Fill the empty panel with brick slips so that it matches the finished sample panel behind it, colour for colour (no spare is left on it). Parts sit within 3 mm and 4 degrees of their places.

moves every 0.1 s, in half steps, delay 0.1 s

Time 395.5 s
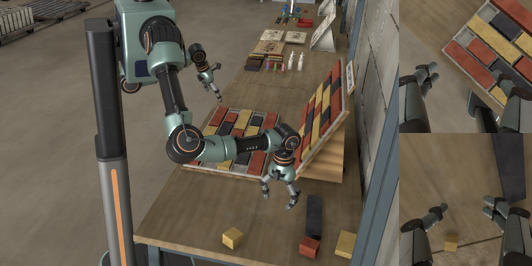C528 R571714525500600499583499445066t500458645i512541647m488540646e495647504 L521697707534591523541507409102t500560646i512441647m488441647e427669681

R546496409
R544496409
R541496410
R535496423
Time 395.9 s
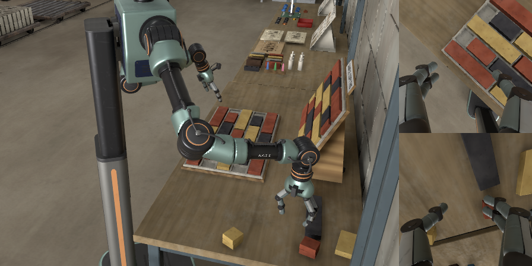C528 R581714505500600499583500445066t500458645i512541647m488540646e503642502 L521697707534591523541507409102t500560646i512441647m488441647e427669681

R529496438
R519496453
R513496468
R505498484
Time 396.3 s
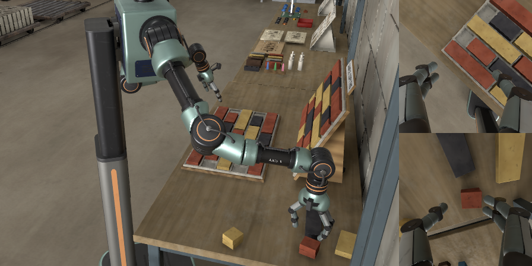C528 R587713491500600500583500445066t500458645i512541647m488540646e511640504 L521697707534591523541507409102t500560646i512441647m488441647e427669681

R500498496
hold
hold
hold
hold
